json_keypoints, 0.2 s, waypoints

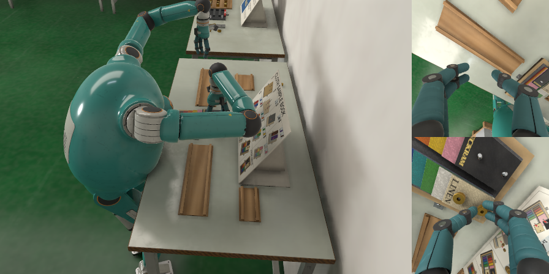R 389 7 911, 1 -1 -100, 98 18 0, 10, tips 0 -13 145, 12 12 146, -12 15 146. L 450 381 1043, 0 0 -100, 13 -99 0, 40, tips 0 29 145, 12 -28 146, -12 -28 146. Base. Camera -59 -1113 1813, 26 72 -64, 94 -33 1
{"right": {"points": [388.4, 8.1, 1031.2, 374.5, 4.5, 911.1, 403.8, 9.8, 911.3], "thumb": [0.0, -13.3, 145.4], "index": [11.5, 11.7, 145.9], "middle": [-11.5, 15.5, 146.3]}, "left": {"points": [450.0, 380.9, 1163.3, 453.4, 350.9, 1043.4, 445.8, 410.3, 1043.3], "thumb": [0.0, 29.2, 145.5], "index": [11.5, -27.8, 146.4], "middle": [-11.5, -27.8, 146.5]}, "base": [0.0, 0.0, 0.000]}

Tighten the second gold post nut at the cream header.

{"right": {"points": [389.2, 9.2, 1031.2, 379.7, 10.7, 911.1, 399.0, 5.4, 911.2], "thumb": [0.0, -6.3, 142.3], "index": [11.5, 8.7, 144.9], "middle": [-11.5, 6.6, 143.3]}, "left": {"points": [450.2, 380.7, 1162.4, 453.4, 350.8, 1042.5, 445.8, 409.9, 1042.4], "thumb": [0.0, 28.7, 146.0], "index": [11.5, -27.4, 146.3], "middle": [-11.5, -28.0, 146.4]}}
